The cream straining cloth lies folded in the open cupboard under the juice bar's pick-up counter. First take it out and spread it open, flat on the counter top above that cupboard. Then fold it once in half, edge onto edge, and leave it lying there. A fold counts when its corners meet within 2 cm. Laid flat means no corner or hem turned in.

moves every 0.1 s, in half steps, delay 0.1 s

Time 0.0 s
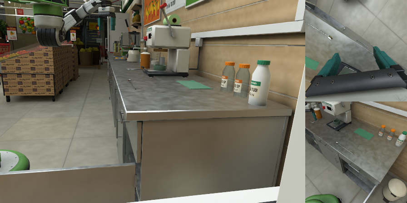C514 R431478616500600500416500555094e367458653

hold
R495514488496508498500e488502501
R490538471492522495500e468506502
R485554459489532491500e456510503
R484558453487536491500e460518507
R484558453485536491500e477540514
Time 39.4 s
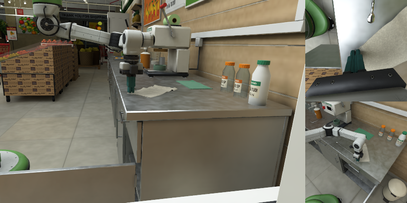C514 R482548499501600502593499536003e456491575

R527438480514530495500
R529450480514532495500
R531458480514534495500e503452454
R532464478516536495500
R534468475516536493500
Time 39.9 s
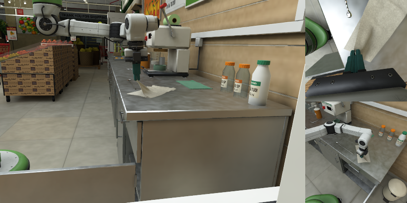C514 R489534494506599512599493508003e457478562

R532476478516534493500
R531480480516534493500
R531484480516534495500
R531486480514536495500
R532486478514536493500
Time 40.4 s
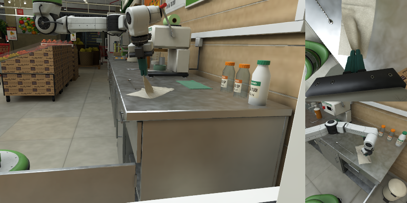C514 R497528488516596523596489476003e456472550

R532490478514536493500
R532492478516534493500
R532494478516534493500
R532498478516536493500
R533500480514536495500
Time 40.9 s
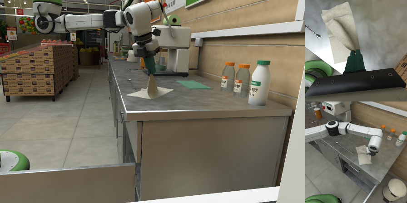C514 R506526482530591528583490446003e453470540

R532500478514534495500
R532502478516534493500
R532504478516536493500
R531508480514536495500
R530512478514536495500
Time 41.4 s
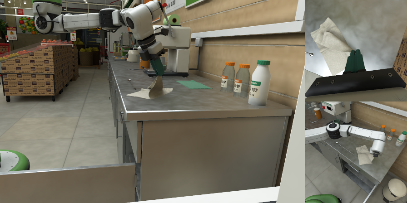C514 R515527477543586528561495421003e451470533

R532514478514534493500
R532520478516534493500
R532524478516536493500
R530528478514536493500
R529532480514534495500
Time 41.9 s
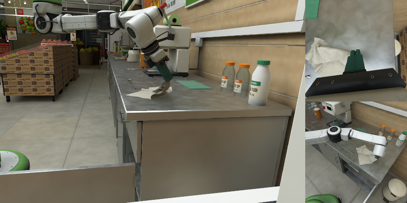C514 R523532471555580524534505406003e449474528

R525546482512530495500
R523556482510524495500
R519556487508518495500
R513544489506514498500
R508524497
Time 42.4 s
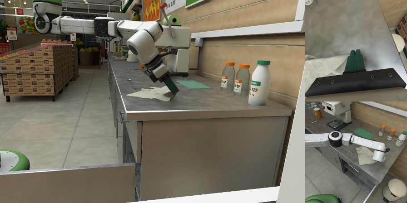C514 R529545467563576518513513402003e446483523

R502508498
hold
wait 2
R500500500500500500507
R500498500500500500511
hold
